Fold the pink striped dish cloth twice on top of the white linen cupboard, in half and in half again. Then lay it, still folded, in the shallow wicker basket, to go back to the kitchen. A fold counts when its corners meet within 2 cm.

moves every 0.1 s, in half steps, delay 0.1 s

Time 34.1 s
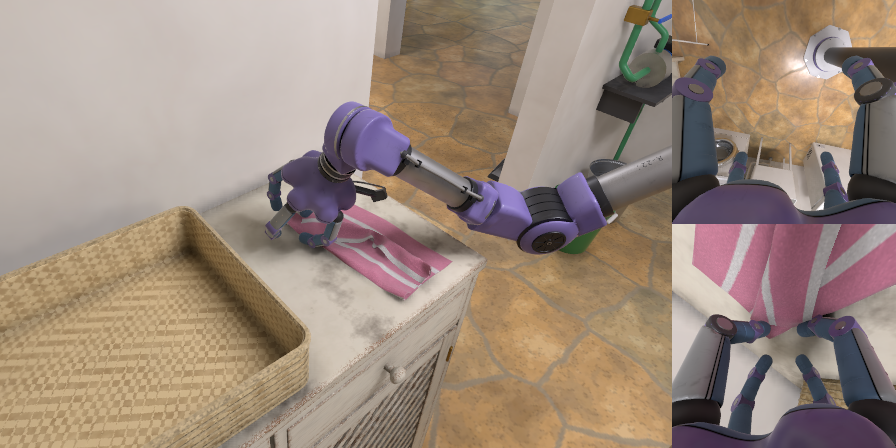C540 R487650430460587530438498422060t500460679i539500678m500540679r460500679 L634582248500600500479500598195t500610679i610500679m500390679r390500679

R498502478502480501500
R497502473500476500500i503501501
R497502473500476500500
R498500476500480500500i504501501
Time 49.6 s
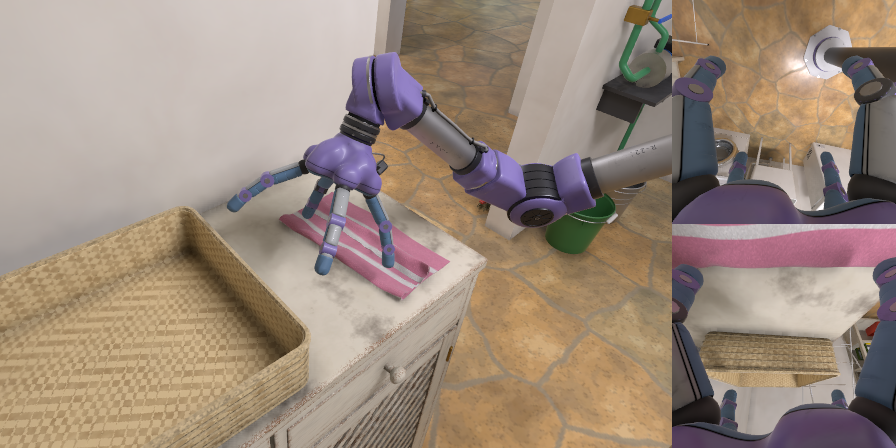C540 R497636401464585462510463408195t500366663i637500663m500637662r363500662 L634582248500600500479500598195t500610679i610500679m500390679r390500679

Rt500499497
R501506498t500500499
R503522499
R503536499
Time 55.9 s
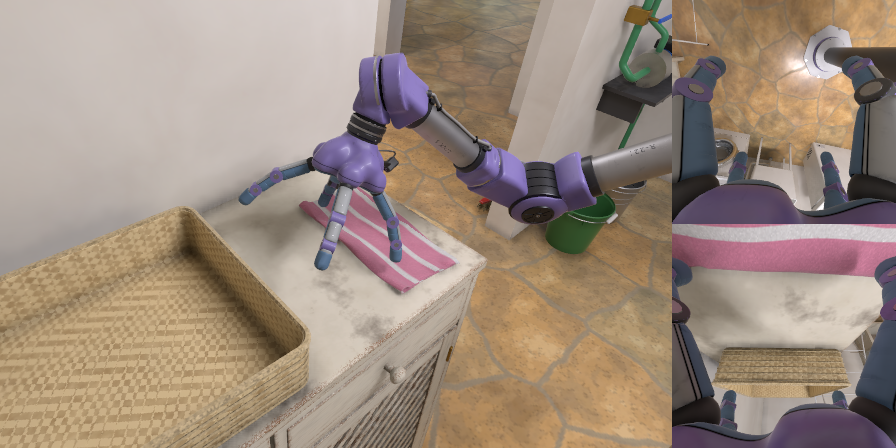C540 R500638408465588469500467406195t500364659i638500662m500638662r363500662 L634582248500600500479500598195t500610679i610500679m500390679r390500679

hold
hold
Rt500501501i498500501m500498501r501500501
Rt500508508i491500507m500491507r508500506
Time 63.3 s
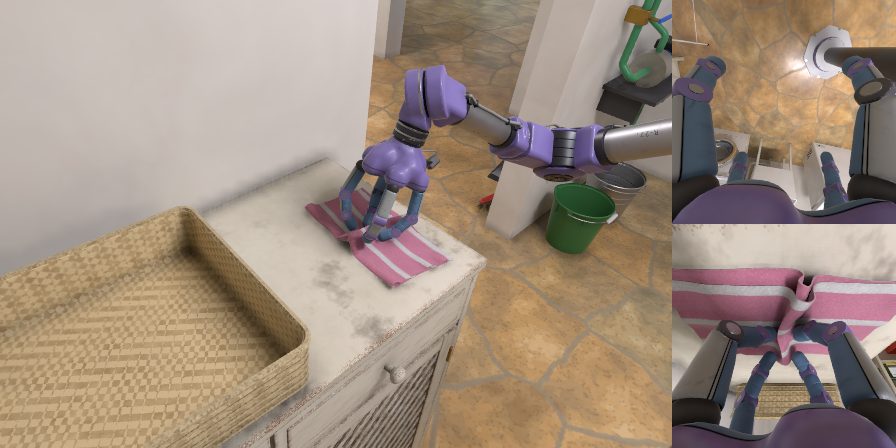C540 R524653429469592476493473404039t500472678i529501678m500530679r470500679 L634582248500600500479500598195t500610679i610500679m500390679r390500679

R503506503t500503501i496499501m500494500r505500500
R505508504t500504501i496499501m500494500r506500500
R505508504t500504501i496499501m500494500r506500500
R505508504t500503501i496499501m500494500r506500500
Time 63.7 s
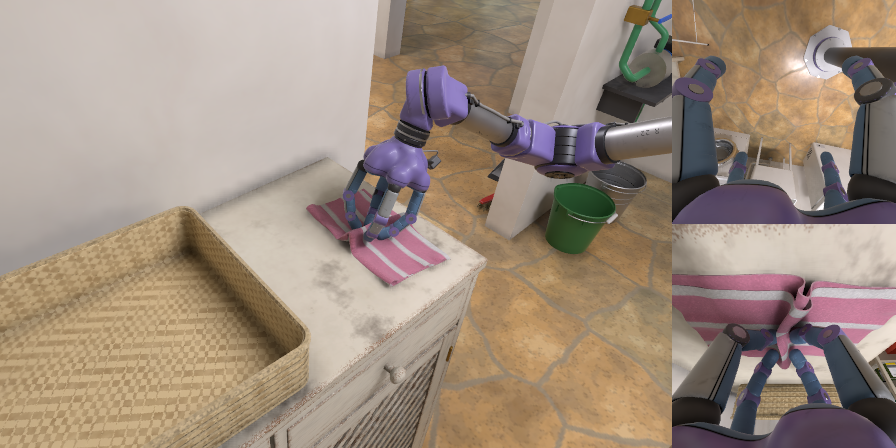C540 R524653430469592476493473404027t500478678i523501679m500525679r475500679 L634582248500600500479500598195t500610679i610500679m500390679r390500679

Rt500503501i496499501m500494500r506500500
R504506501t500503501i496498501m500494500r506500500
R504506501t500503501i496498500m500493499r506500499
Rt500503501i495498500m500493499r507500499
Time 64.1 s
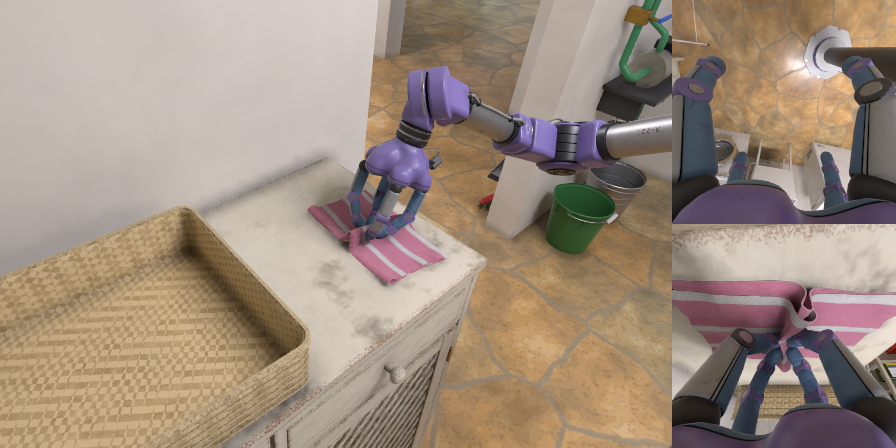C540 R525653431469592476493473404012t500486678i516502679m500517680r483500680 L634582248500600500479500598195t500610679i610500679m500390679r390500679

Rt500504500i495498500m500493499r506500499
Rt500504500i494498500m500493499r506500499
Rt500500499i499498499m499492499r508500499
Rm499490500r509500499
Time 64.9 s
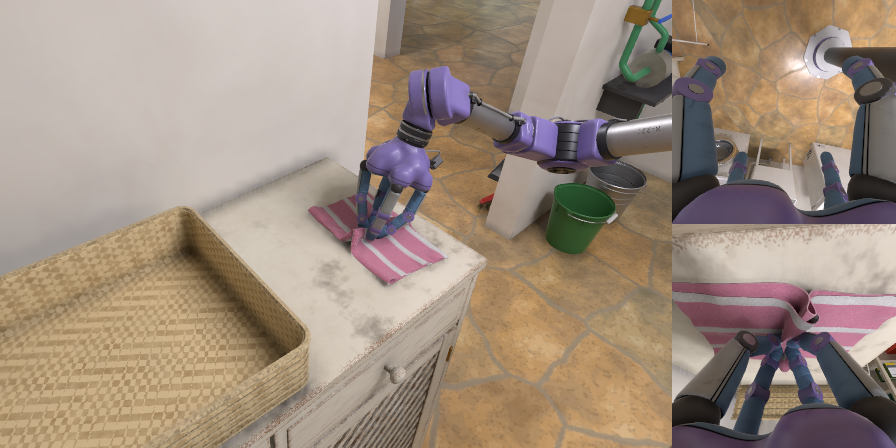C540 R525653431469592476493473404006t500487679i514502679m502513683r488498683 L634582248500600500479500598195t500610679i610500679m500390679r390500679

R497458501t500531478i456498464m498454461r544503462
R497442503t500532476i454497460m498453458r546504459
R494436504
R489430507
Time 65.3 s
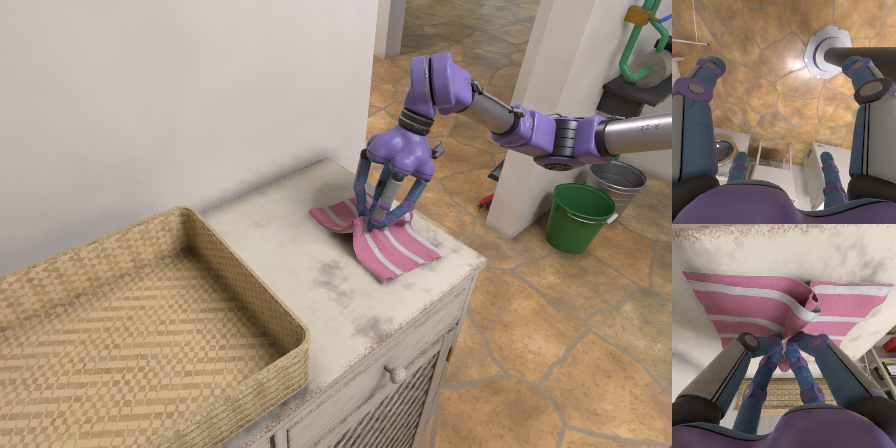C540 R525646431469592476493472404002t500489679i512503679m502510680r489497680 L634582248500600500479500598195t500610679i610500679m500390679r390500679

R481424510499498502500
R475422514
R470422518
R462426522
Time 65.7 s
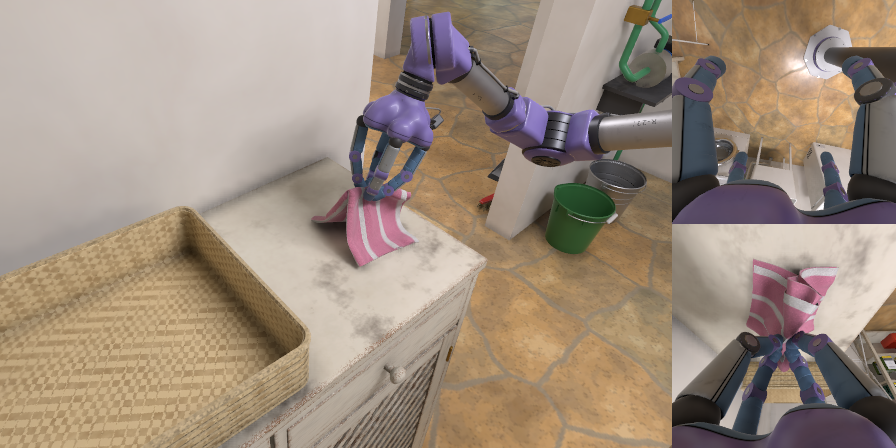C540 R522630433468592475494472404002t500489679i512503679m502510680r489497680 L634582248500600500479500598195t500610679i610500679m500390679r390500679

R456428526499502502500
R453430529
R460442526
R476470512
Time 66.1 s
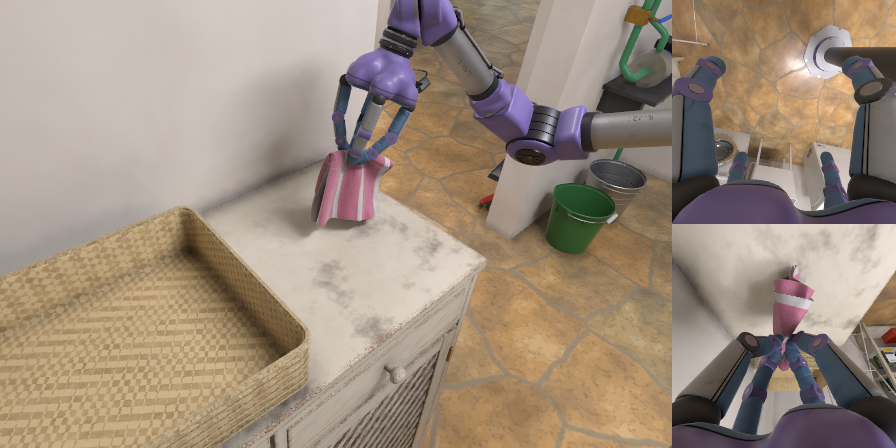C540 R514616438468591474494471404002t500489679i512503679m502510680r489497680 L634582248500600500479500598195t500610679i610500679m500390679r390500679

hold
hold
hold
hold
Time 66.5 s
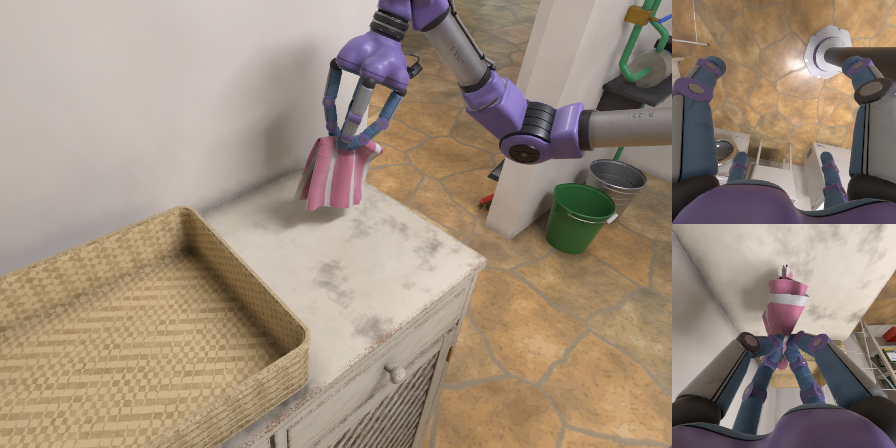C540 R510611441468591475494471404002t500489679i512503679m502510680r489497680 L634582248500600500479500598195t500610679i610500679m500390679r390500679

hold
hold
R503532497
R507562494
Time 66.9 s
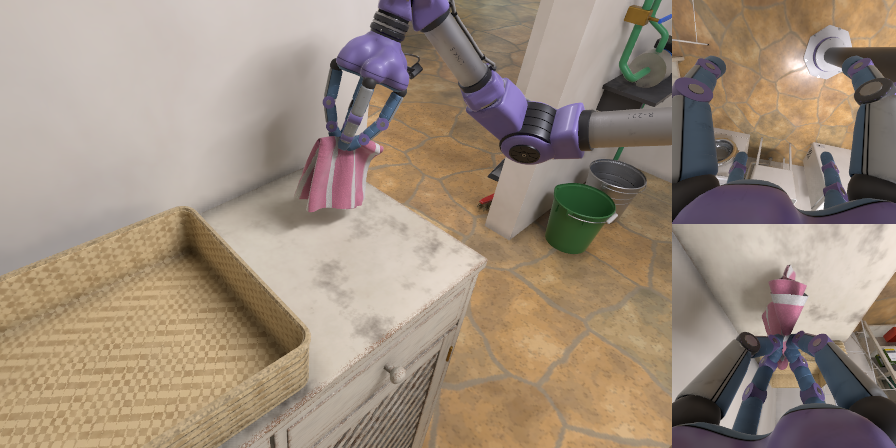C540 R510611441468591475493471404002t500489679i512503679m502510680r489497680 L634582248500600500479500598195t500610679i610500679m500390679r390500679

R511572489
R514564480
R521556472501500498500
R528548466
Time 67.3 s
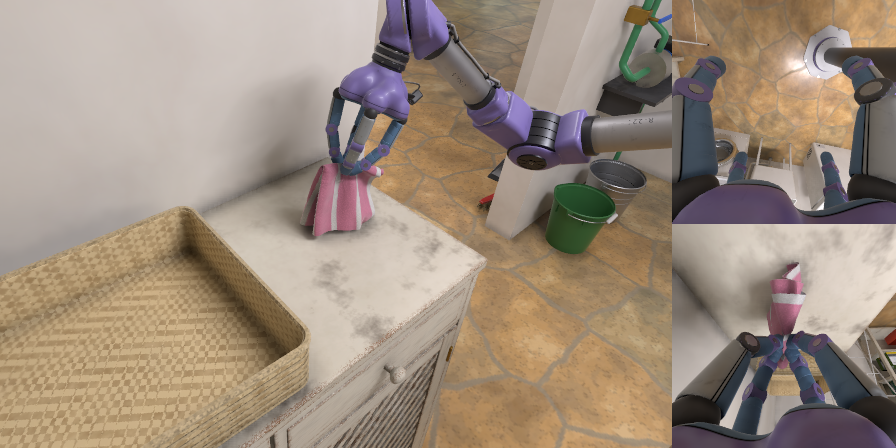C540 R512624438468591475493472404002t500489679i512503679m502510680r489497680 L634582248500600500479500598195t500610679i610500679m500390679r390500679

R533542459
R536540456
R536538456
R534538460501498498500
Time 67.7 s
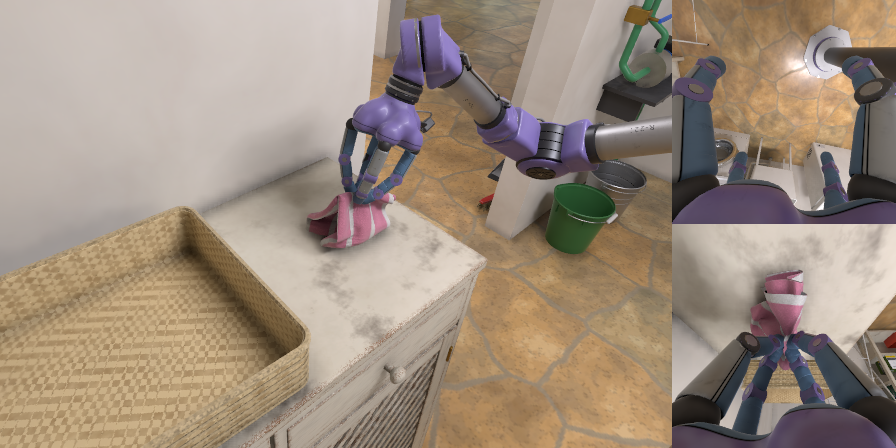C540 R519634430468592476493472404002t500489679i512503679m502510680r489497680 L634582248500600500479500598195t500610679i610500679m500390679r390500679

R532536461
R529536462
R529534464
R528534466
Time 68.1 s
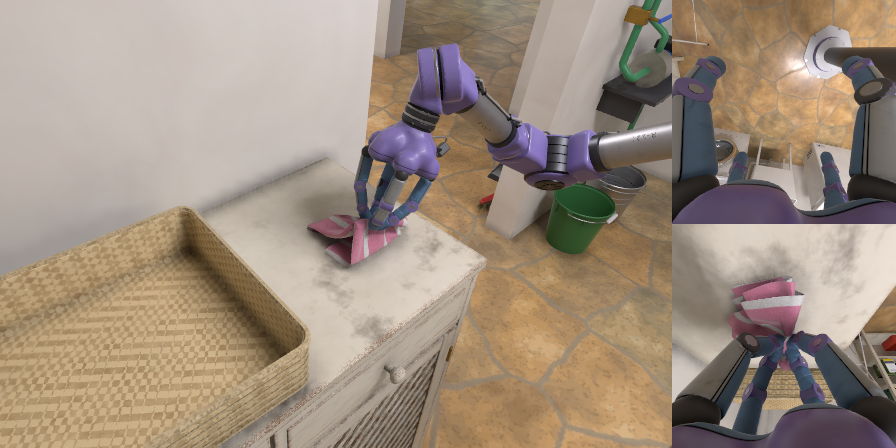C540 R525642421468592476494473404002t500489679i512503679m502510680r489497680 L634582248500600500479500598195t500610679i610500679m500390679r390500679

R529534464
R527532467499500497500
R519522479
hold
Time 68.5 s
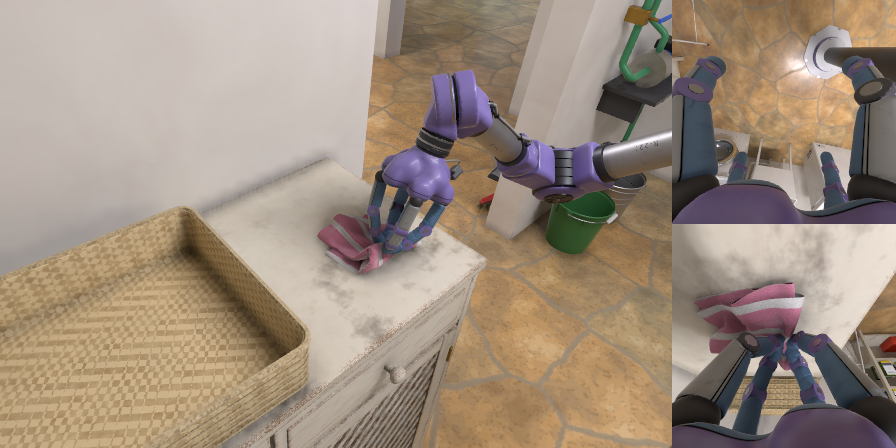C540 R531649414469592476493472404002t500489679i512503679m502510680r489497680 L634582248500600500479500598195t500610679i610500679m500390679r390500679

hold
hold
hold
hold
hold
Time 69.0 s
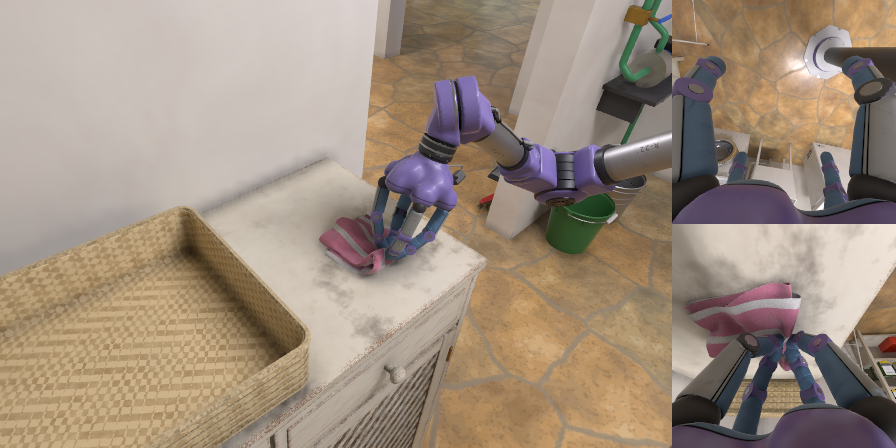C540 R532650413470592476493472404002t500489679i512503679m502510680r489497680 L634582248500600500479500598195t500610679i610500679m500390679r390500679

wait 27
R500480500
R498460499
R494450504
R491448512
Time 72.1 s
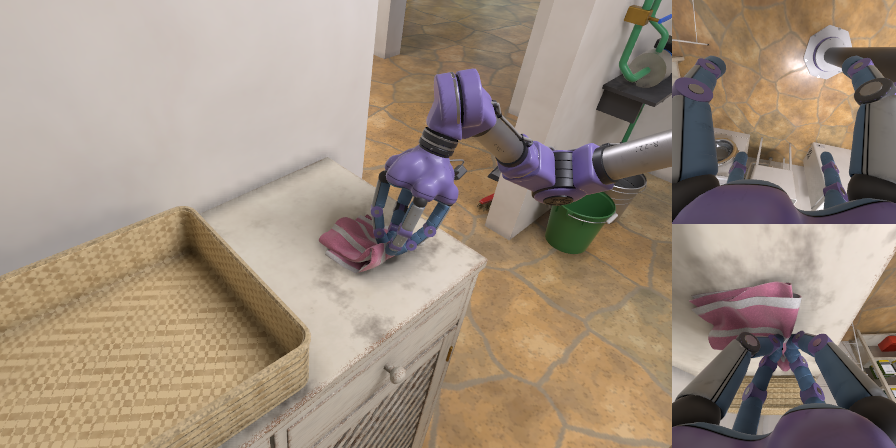C540 R532646413469592476493472404002t500489679i512503679m502510680r489497680 L634582248500600500479500598195t500610679i610500679m500390679r390500679

R483444522
R475442531
R468442539
R463446548
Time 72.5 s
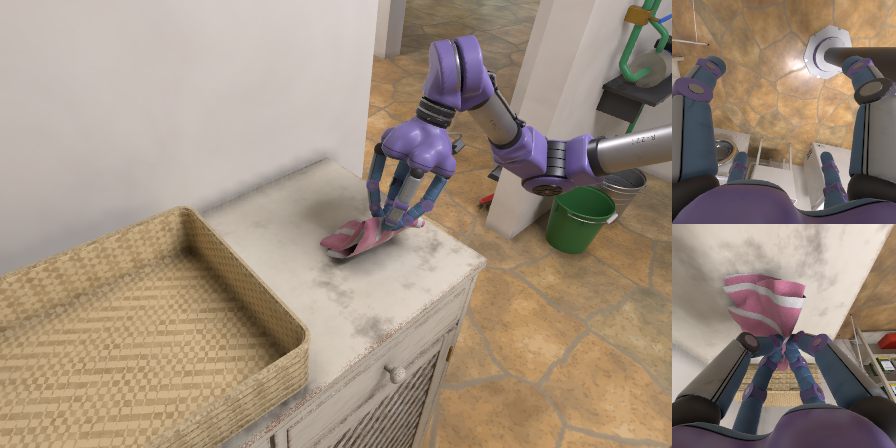C540 R530635416469592475493472404002t500489679i512503679m502510680r489497680 L634582248500600500479500598195t500610679i610500679m500390679r390500679

R457450552
R454456555
R452460559
R451462561
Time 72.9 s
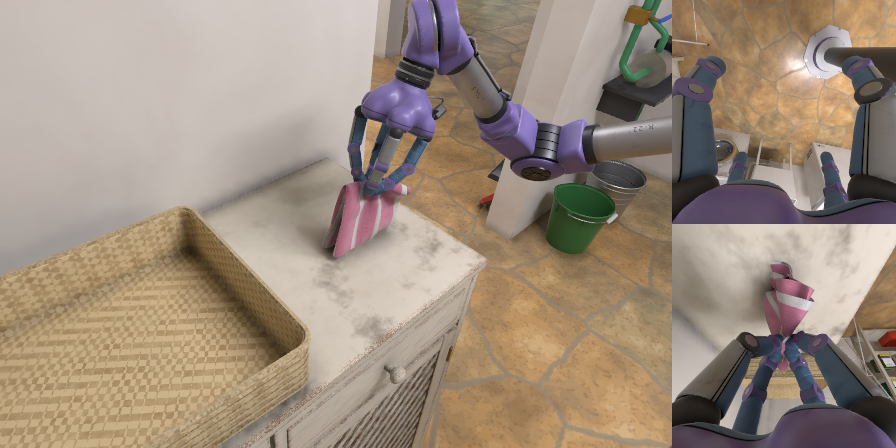C540 R520623428470592475494472404002t500489679i512503679m502510680r489497680 L634582248500600500479500598195t500610679i610500679m500390679r390500679

R451464561
R451464561
R451462561
R455466556
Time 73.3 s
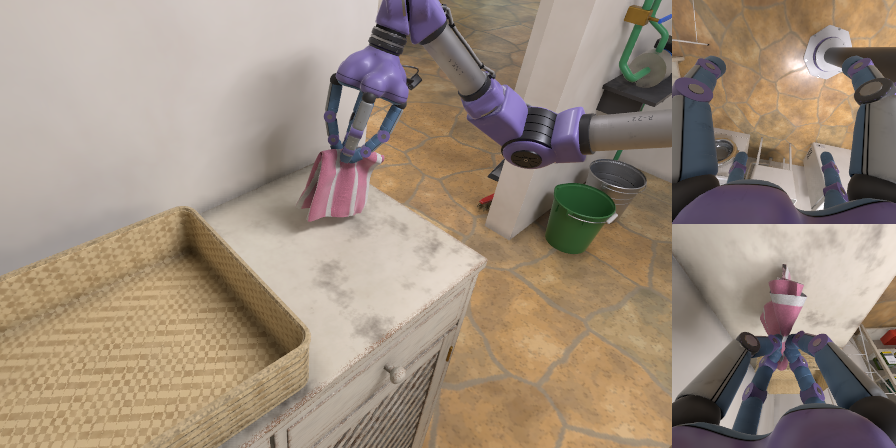C540 R510615441470592475494472404002t500489679i512503679m502510680r489497680 L634582248500600500479500598195t500610679i610500679m500390679r390500679

R472478534
R489492513
hold
hold
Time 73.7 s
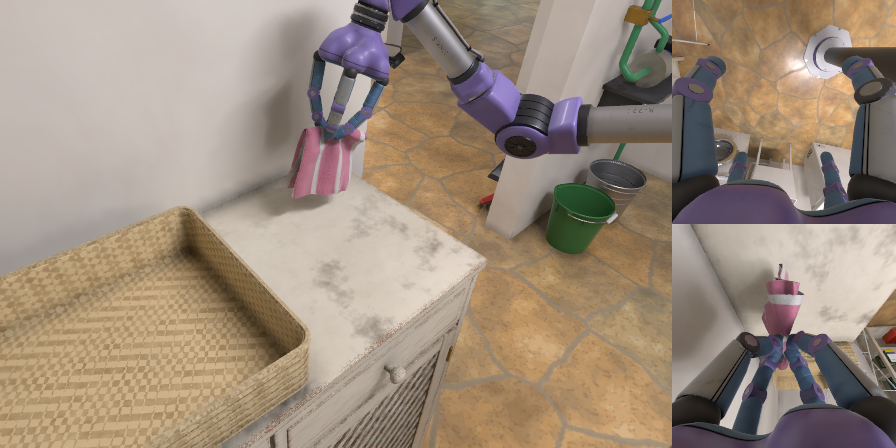C540 R503610449470592475494472404002t500489679i512503679m502510680r489497680 L634582248500600500479500598195t500610679i610500679m500390679r390500679

R501500498501500503500
hold
hold
hold
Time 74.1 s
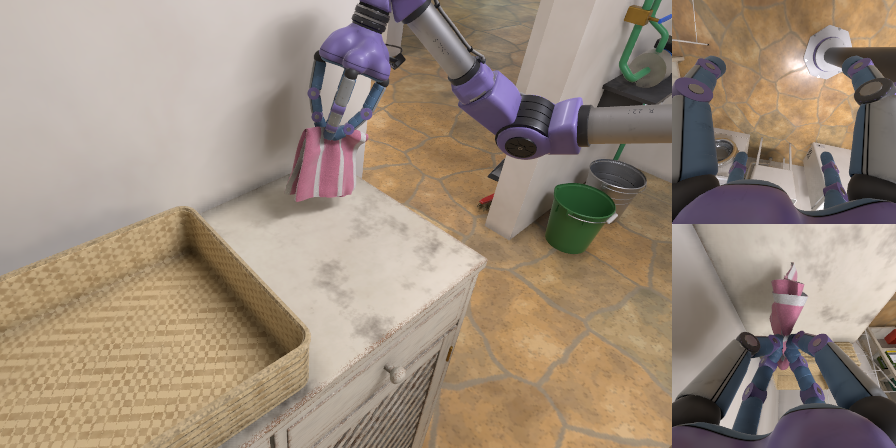C540 R503610449469592476494472404002t500489679i512503679m502510680r489497680 L634582248500600500479500598195t500610679i610500679m500390679r390500679

hold
hold
hold
hold
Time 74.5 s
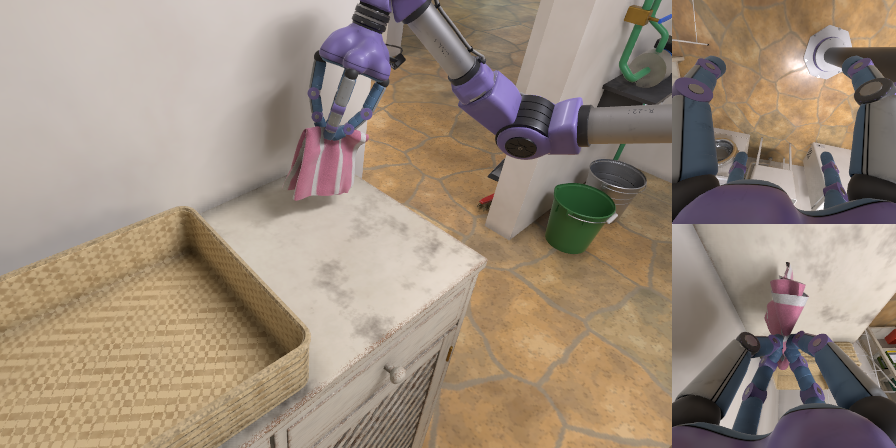C540 R503610449469592476494472404002t500489679i512503679m502510680r489497680 L634582248500600500479500598195t500610679i610500679m500390679r390500679

hold
hold
hold
hold
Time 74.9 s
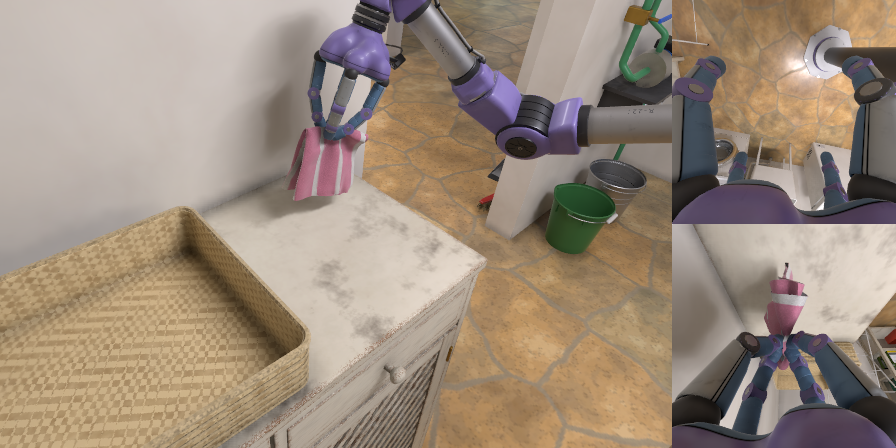C540 R503610449469592476494472404002t500489679i512503679m502510680r489497680 L634582248500600500479500598195t500610679i610500679m500390679r390500679

hold
hold
hold
hold
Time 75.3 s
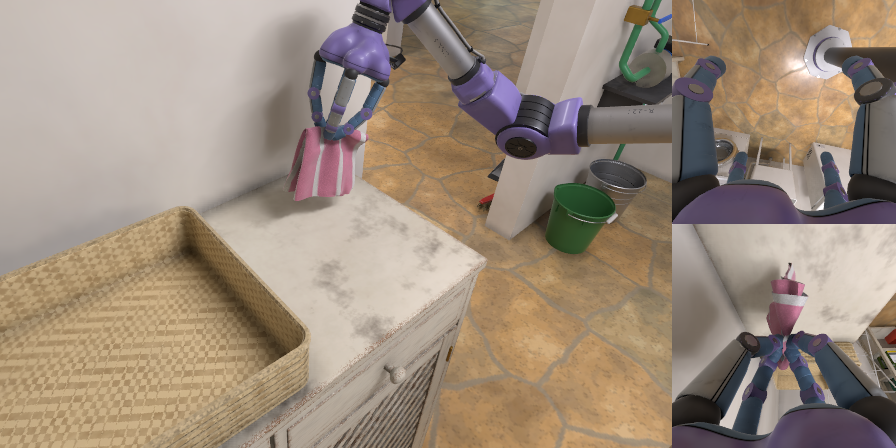C540 R503610449469592476494472404002t500489679i512503679m502510680r489497680 L634582248500600500479500598195t500610679i610500679m500390679r390500679

hold
hold
hold
hold
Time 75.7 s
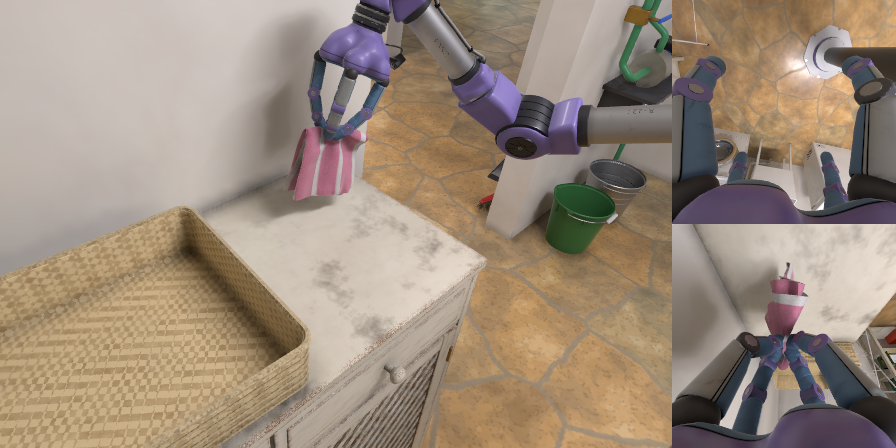C540 R503610449469592476494472404002t500489679i512503679m502510680r489497680 L634582248500600500479500598195t500610679i610500679m500390679r390500679

hold
hold
hold
hold
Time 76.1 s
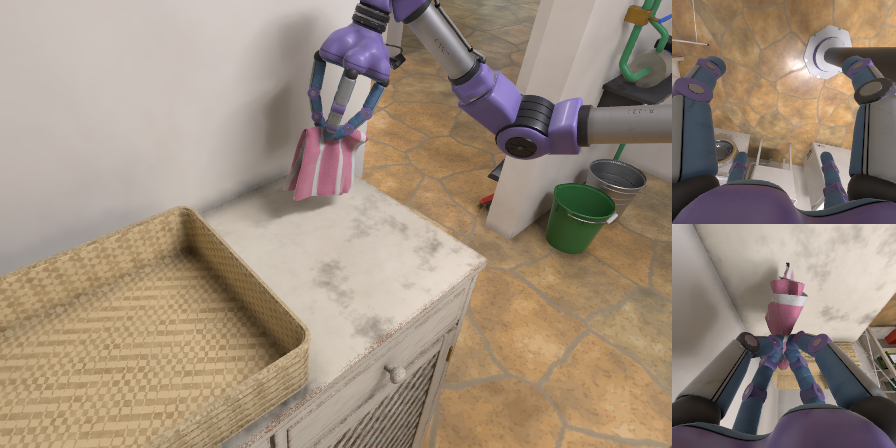C540 R503610449469592476494472404002t500489679i512503679m502510680r489497680 L634582248500600500479500598195t500610679i610500679m500390679r390500679

R523496468497500501500
R548492435494500504500
R561490418494500504500
R560490420494500504500
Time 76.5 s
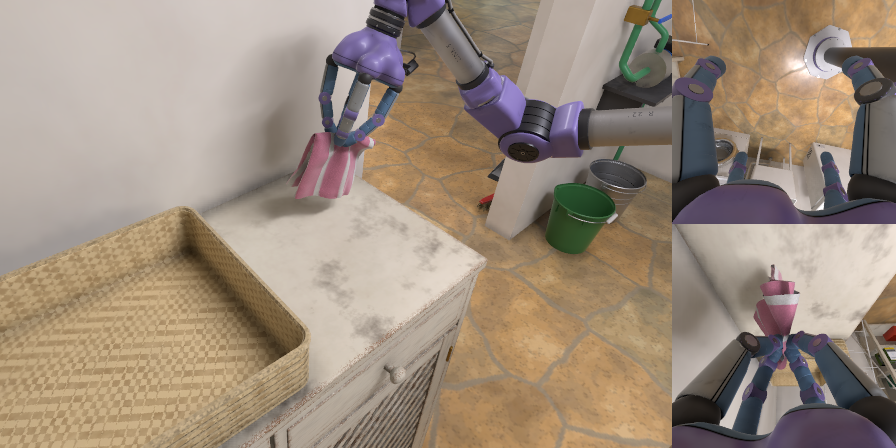C540 R510609440467591474494470405002t500489679i512503679m502510680r489497680 L634582248500600500479500598195t500610679i610500679m500390679r390500679

R558490419493498502500
R558490419491498501500
R559492417489498500500
R559494417489496500500
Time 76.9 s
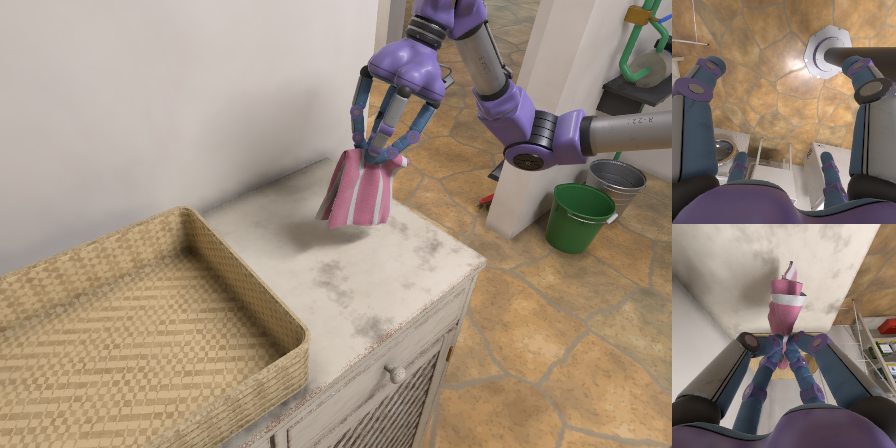C540 R522607422464588470495466406002t500489679i512503679m502510680r489497680 L634582248500600500479500598195t500610679i610500679m500390679r390500679

R558494419489496500500
R558496419489498500500
R558500419489498500500
R558500419487496501500
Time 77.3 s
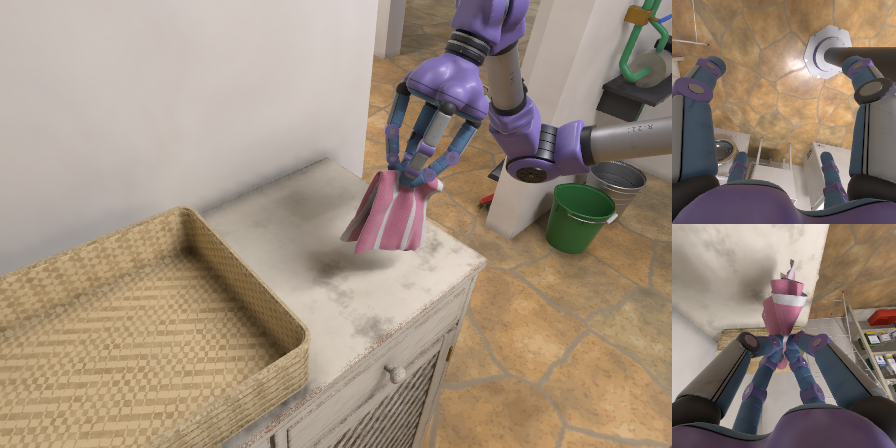C540 R534606405463585464496460409002t500489679i512503679m502510680r489497680 L634582248500600500479500598195t500610679i610500679m500390679r390500679

R559502417485496501500
R556502419485496501500
R552506424487496501500
R549512433487496501500
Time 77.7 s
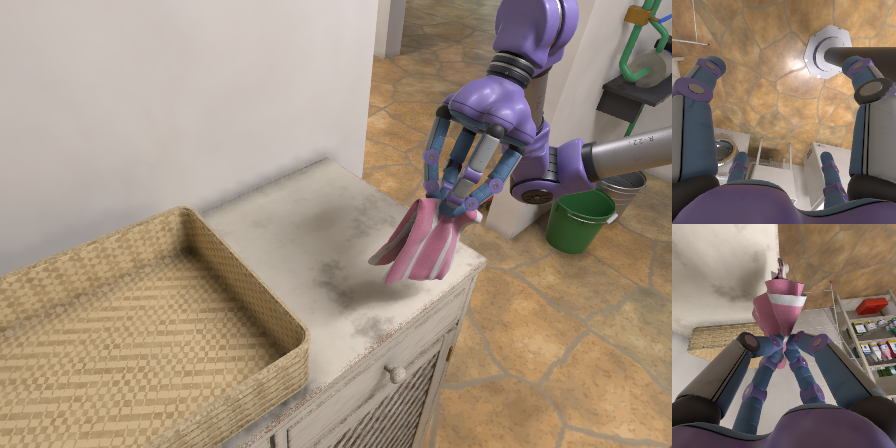C540 R545606390462581456499452412002t500489679i512503679m502510680r489497680 L634582248500600500479500598195t500610679i610500679m500390679r390500679

R540524445490498498500
R531536458494498498500
R519548471497498497500
R512558485500498496500
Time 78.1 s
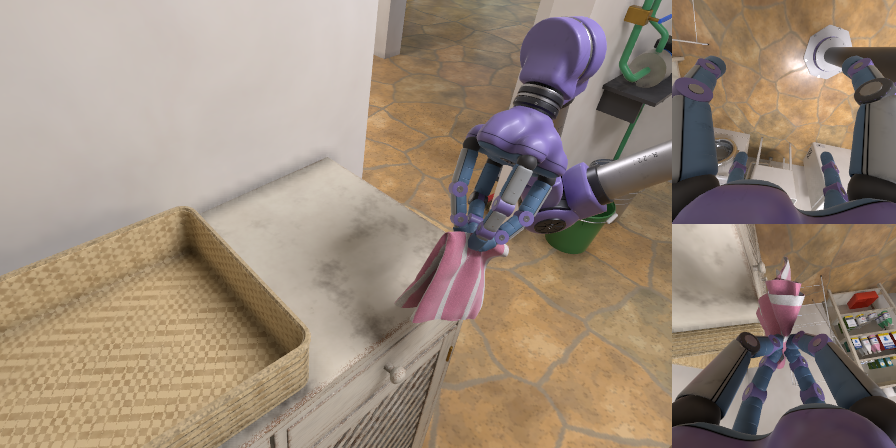C540 R554612377463578450500446416002t500489679i512503679m502510680r489497680 L634582248500600500479500598195t500610679i610500679m500390679r390500679

R505564493504498495500
R501564498507498494500
R494566504507500492500
R489566511509500493500
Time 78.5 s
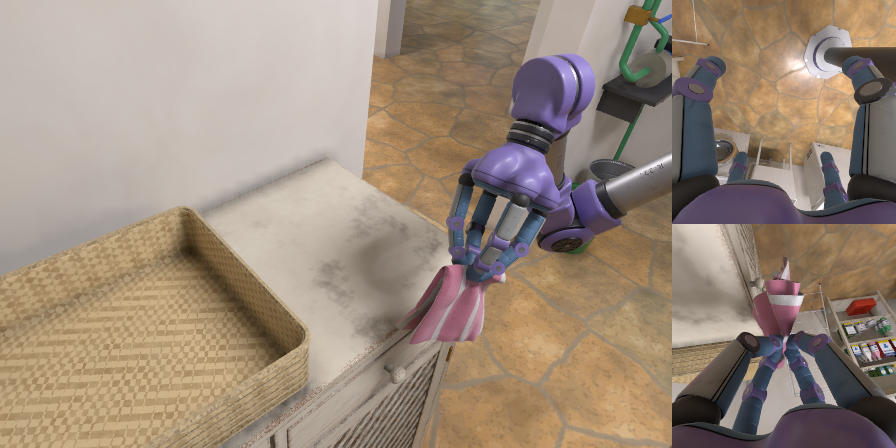C540 R555625375466581452499448414002t500489679i512503679m502510680r489497680 L634582248500600500479500598195t500610679i610500679m500390679r390500679

R483564517511500493500
R479558522511500493500
R475550527510500491500
R471544532510500491500
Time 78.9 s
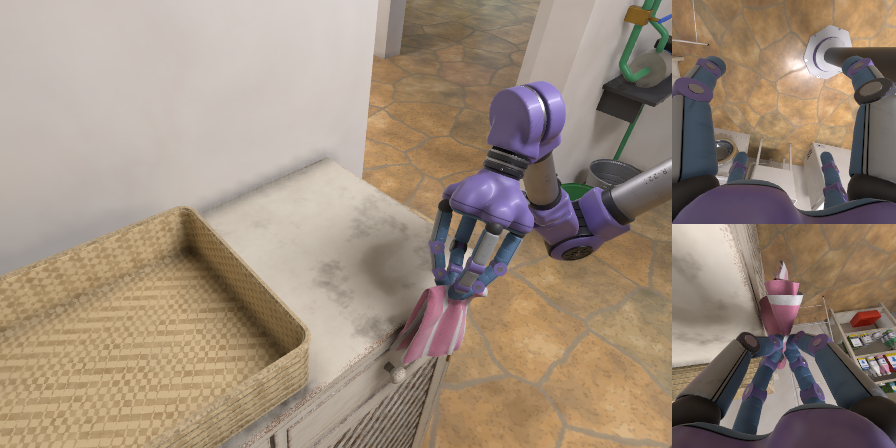C540 R551639379471586457496455411002t500489679i512503679m502510680r489497680 L634582248500600500479500598195t500610679i610500679m500390679r390500679

R466538534510500491500
R465534536507500492500
R464528538507500492500
R463522542505500491500
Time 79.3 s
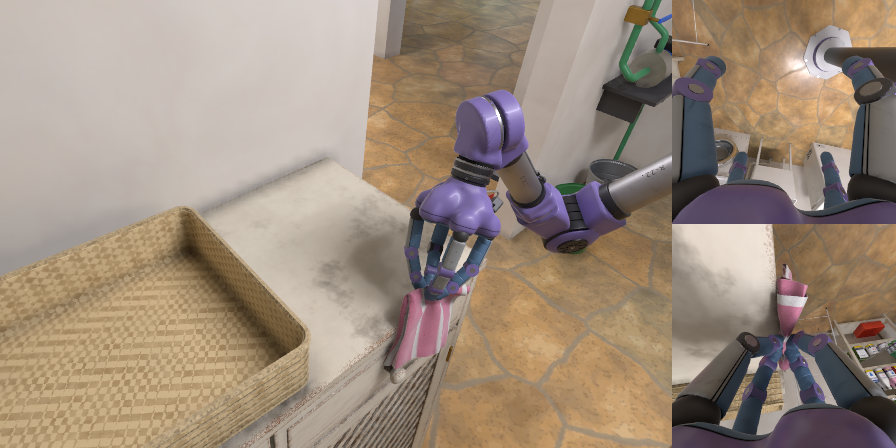C540 R544647387477590463494460408002t500489679i512503679m502510680r489497680 L634582248500600500479500598195t500610679i610500679m500390679r390500679

R460514543503500493500
R460510543502498494500
R460506545501498496500
R460504545500500496500
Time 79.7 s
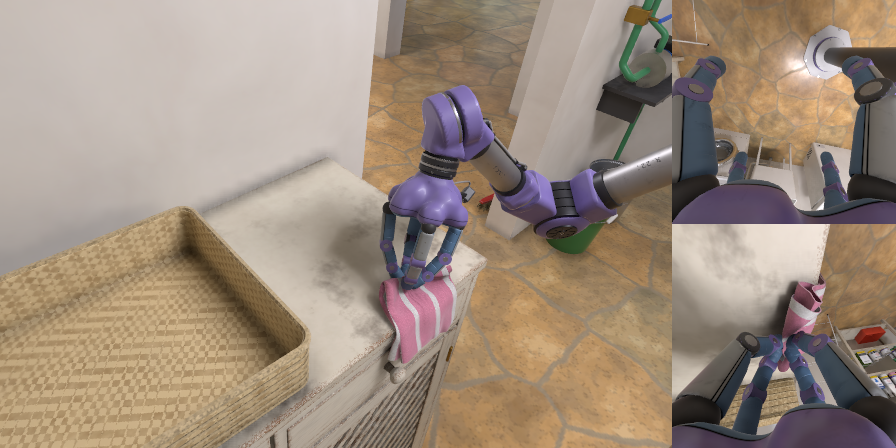C540 R536650396483592464493463408002t500489679i512503679m502510680r489497680 L634582248500600500479500598195t500610679i610500679m500390679r390500679

R460502545500500496500
R460500545499500497500
R462500545496500499500
R462500545496500499500
